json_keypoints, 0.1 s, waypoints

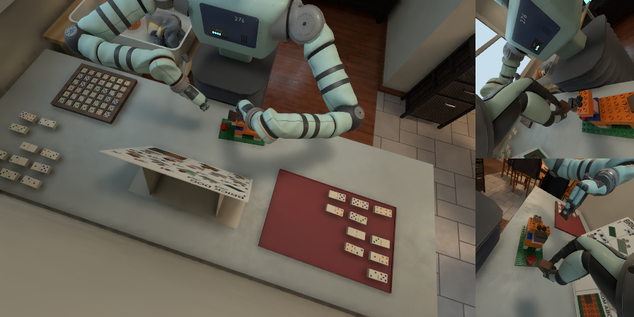R 322 -27 885, -22 10 -97, 40 91 0, 4, tips 13 27 104, 14 50 106, 6 38 52. L 347 123 932, -13 -20 -97, 68 69 -24, 4, tips 14 -27 104, 14 -50 105, 6 -38 53. Base. Camera 777 199 1597, -39 -6 -92, -30 95 6
{"right": {"points": [349.3, -38.5, 1001.7, 317.5, -37.8, 885.3, 327.3, -15.7, 885.3], "thumb": [12.5, 27.1, 104.2], "index": [13.7, 49.6, 105.5], "middle": [5.6, 38.3, 52.5]}, "left": {"points": [363.6, 147.2, 1048.4, 355.6, 131.3, 929.1, 339.4, 114.6, 934.9], "thumb": [14.0, -27.4, 104.1], "index": [13.9, -49.9, 105.1], "middle": [5.6, -38.0, 52.9]}, "base": [0.0, 0.0, 0.000]}

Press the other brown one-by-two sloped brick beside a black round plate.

{"right": {"points": [343.1, -26.2, 1001.3, 312.3, -23.1, 885.0, 320.3, -4.8, 885.0], "thumb": [13.7, 42.1, 99.3], "index": [16.2, 33.0, 98.8], "middle": [5.6, 37.4, 53.4]}, "left": {"points": [347.8, 143.0, 1047.9, 340.9, 129.4, 928.5, 325.4, 117.3, 932.4], "thumb": [15.0, -42.4, 99.2], "index": [16.2, -34.5, 99.1]}, "base": [0.6, -0.8, 0.000]}
